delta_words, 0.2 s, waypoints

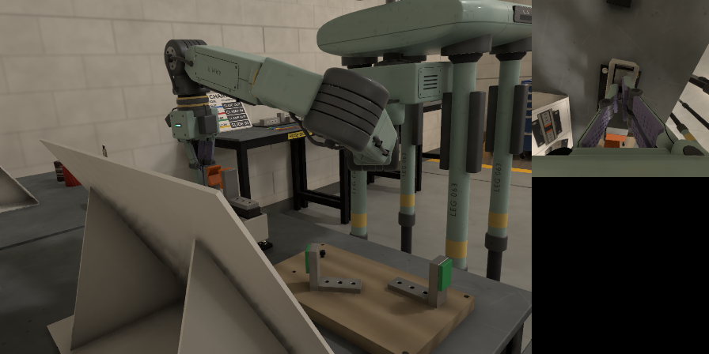R -147 189 767, 0 100 1, 64 -1 77, 4. Base. Camera 315, -2 24 97, 100 7 0

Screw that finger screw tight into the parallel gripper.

R right 0 cw 5 close 4 B500500500
